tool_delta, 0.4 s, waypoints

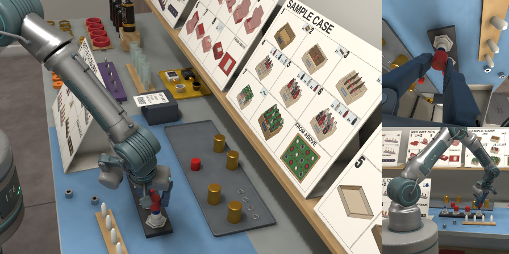R -88 789 878, 5 92 39, -99 -1 17, 29. Base. Camera 881, 1 54 84, 100 -2 0

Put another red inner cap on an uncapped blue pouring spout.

R499500501500500500471 B500500500
